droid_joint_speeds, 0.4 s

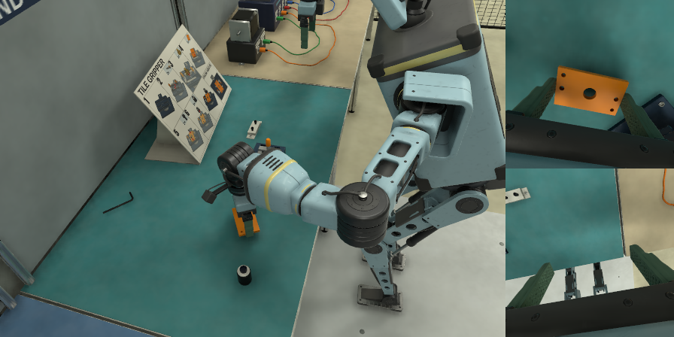R joints 139 36 -82 112 -65 103 -101, 409 -139 255, 0 0 -100, 0 -100 0, 110. L joints 116 78 -94 104 89 -86 -123, 449 464 39, 0 0 -100, 51 -86 0, 92. Torso joints 403. Base. Camera 176 1073 880, 26 -66 -70, -95 -30 -7

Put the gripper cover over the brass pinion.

[0.00, 0.00, 0.00, 0.00, 0.00, 0.00, 0.00, 0.00, 0.09, 0.01, 0.11, 0.02, 0.07, -0.19, 0.03, 0.26, 0.000, 0.000, 0.000, 0.000]
